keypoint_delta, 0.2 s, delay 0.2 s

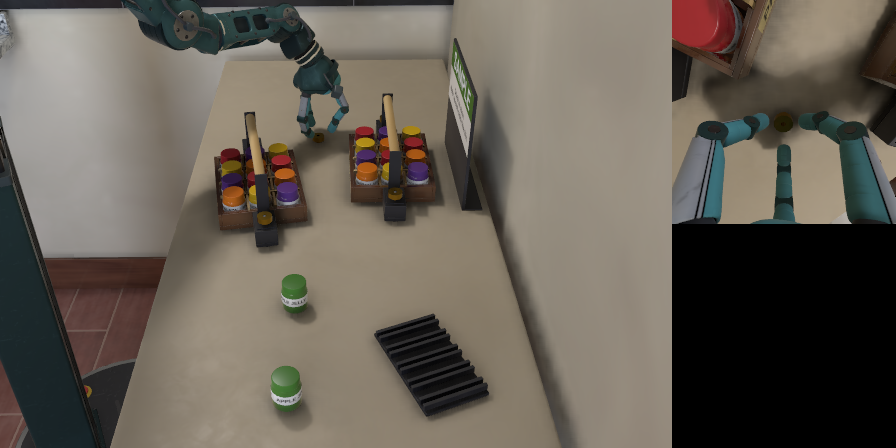R -46 754 1403, -1 100 0, -100 -1 3, 42, tips 0 -29 152, 25 14 152, -26 15 152. Base. Camera 1632, 0 59 81, 100 1 0

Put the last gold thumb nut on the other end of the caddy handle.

R499521501506499500497500501t500500500i500500500m500500500 B500500500
